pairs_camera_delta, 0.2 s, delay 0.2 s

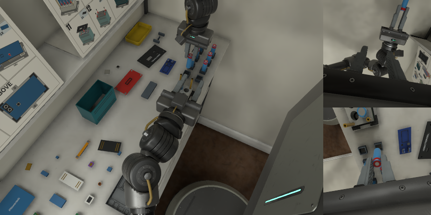R 106 -191 825, -3 52 86, -89 -40 21, 17. L 88 -72 642, 45 -76 46, -89 -40 21, 40. Base. Camera 1585, 2 -51 -86

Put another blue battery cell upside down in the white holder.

R: position x=+6 y=-17 z=-57 rotation rx=-0.1 ry=+0.4 rz=-0.2 grip=-8 | L: position x=-16 y=-42 z=+27 rotation rx=-0.2 ry=-0.1 rz=-0.1 | base forward=+0 left=+0 turn_left=+0.0
